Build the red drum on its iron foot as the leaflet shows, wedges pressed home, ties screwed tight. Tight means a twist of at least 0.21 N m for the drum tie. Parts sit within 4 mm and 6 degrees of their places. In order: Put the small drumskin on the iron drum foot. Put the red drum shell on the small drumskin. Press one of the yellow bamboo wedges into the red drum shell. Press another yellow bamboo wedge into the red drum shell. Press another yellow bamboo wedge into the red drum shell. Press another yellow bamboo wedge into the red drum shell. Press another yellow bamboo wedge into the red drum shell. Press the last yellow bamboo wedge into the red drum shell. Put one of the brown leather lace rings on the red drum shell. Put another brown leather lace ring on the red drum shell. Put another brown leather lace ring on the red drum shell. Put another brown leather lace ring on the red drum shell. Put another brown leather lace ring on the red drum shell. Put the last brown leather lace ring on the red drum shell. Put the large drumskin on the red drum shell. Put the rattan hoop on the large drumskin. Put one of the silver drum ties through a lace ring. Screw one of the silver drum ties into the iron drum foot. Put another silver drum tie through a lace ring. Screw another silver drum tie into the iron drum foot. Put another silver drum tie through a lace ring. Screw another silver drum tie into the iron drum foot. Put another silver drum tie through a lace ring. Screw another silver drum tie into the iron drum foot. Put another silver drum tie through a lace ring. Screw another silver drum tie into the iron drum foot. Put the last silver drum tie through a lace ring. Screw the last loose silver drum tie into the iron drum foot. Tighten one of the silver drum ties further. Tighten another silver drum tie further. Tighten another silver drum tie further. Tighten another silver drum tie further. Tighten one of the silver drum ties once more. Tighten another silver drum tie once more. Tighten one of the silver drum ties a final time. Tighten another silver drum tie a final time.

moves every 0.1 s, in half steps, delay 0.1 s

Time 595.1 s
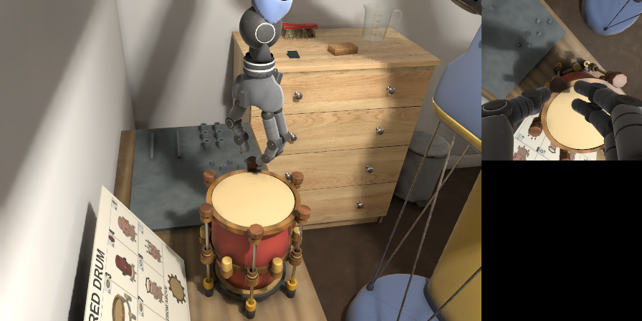C535 R508622432502600498582498443032t500472677i515527678m485526678e525487529

R503520501
hold
hold
hold
Rt500502500i500498500m500498500
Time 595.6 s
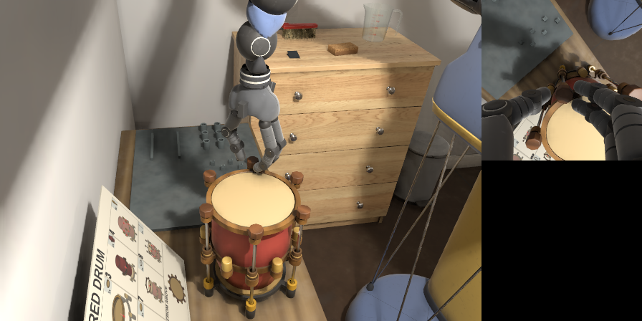C535 R508626432501600498583498445032t500472677i515527678m485526678e525489529

Rt500510500i500490500m500490500
Rt500504499i500497499m500497499
Rt500501500i500499500m500499500
Rt500502500i500499500m500499500
Rt500510497i500492498m500492498
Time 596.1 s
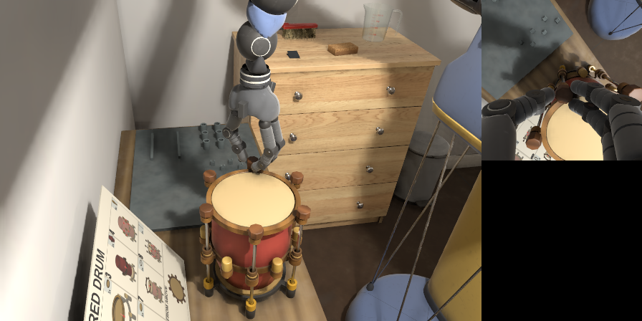C535 R508626432501600499583498445023t500477676i515523678m485522678e525489529

Rt500519493i500485495m500485495
Rt500522490i500482493m500482493
Ri500483494
R504496498500516500500i500483494
R504496498500540500500m500484494
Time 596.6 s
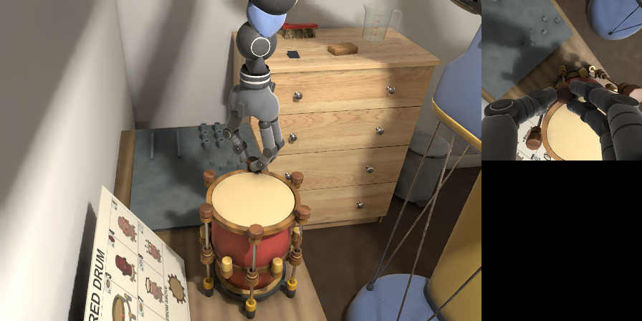C535 R508626432501600498581498441015t500482676i515520677m485518677e524489529

R504496500500564500500e492520511
R506496499500584500500
R505496497500588500500e490526512
R502496495500576500500i500489495m500481493
R499496494501554502500
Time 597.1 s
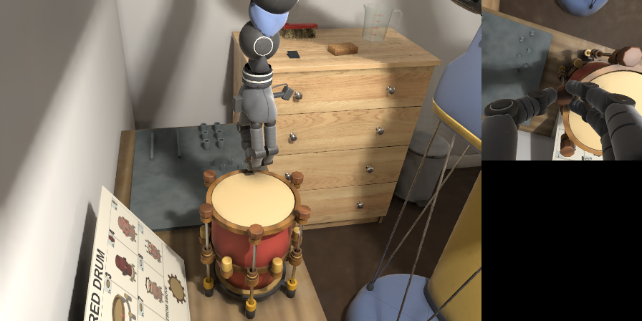C535 R509626433501600498527498404014t500482676i515514676m485521678e522495532

R497496495501528502500i500492497
hold
Ri500495498m500479492
hold
Rt500512495i500497499m500488496
Rt500501500i500499500m500499500
Rt500499500i500501500m500501500
Rt500498500i500503500m500502500
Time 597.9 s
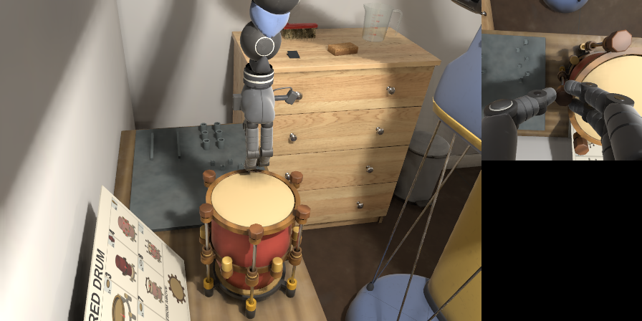C535 R509626433501600499515499401016t500479676i515513676m485522678e522496532

Rt500497500i500504500m500504500
R498496496t500495500i500509501m500506500
Rt500494500i500510501m500503500
Rt500495500i500511501
Rt500498500i500506501
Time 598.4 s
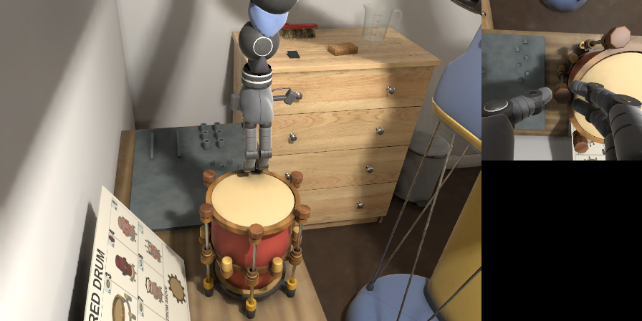C535 R509626432500600499515499401032t500472676i515525677m485527678e522496532

Ri500502501
R501488497500498500500
R498468496500496500500i500499500
R482460487500484500500e510476493
R453474470500460500500e505480466
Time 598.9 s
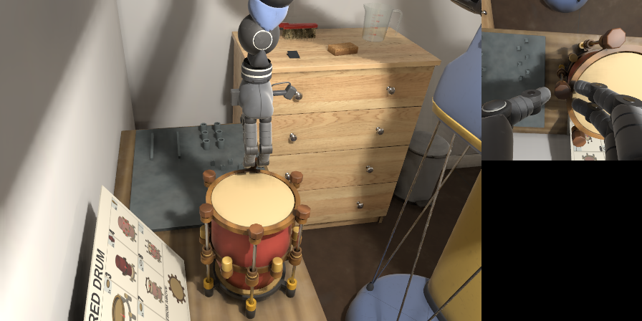C535 R507621432500600498520498402033t500472676i515527678m485527678e523492532

R430490455500442500500e499490445
R417496448500434500500e498494434
R424504453501438502500e498498434
R440512461499448503500e495506442
R459520474499464503500
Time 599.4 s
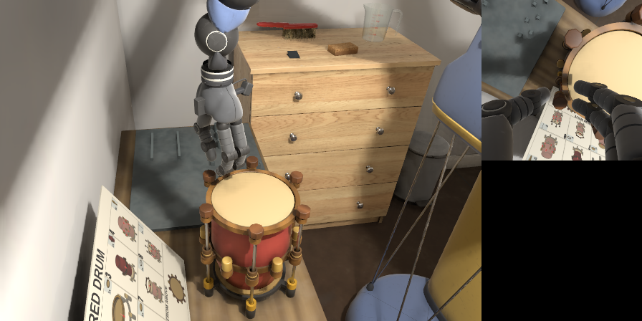C535 R487622420502600499568498427033t500472676i515527678m485527678e523490516

R481524489499484503500
R498522496499496503500
hold
R504502498
hold
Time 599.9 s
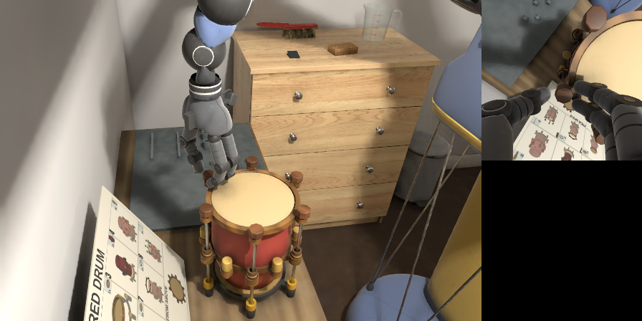C535 R485626419501600498573498432033t500472676i515527678m485527678e522493513

hold
Rt500507500i500493500m500492500
Rt500501500i500499500m500498500
Rt500508498i500493498m500493498
Rt500504500i500495500m500494500
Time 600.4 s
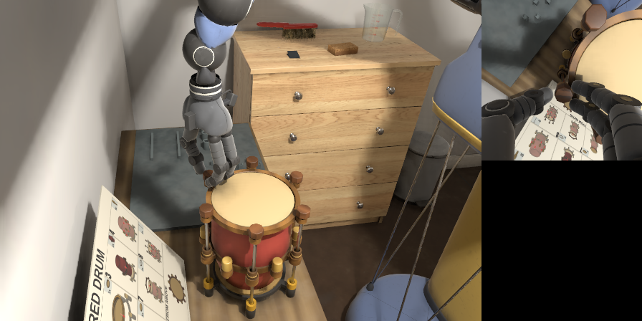C535 R485626419501600498573498432025t500476676i515523678m485523678e522493513

Ri500496500m500495500
Rt500497501i500502501m500497501
R502498499500510500500t500504499i500497499m500497499
R503498501500532500500t500513495i500490496m500491496
R504498500500558500500t500517493i500487495m500489495
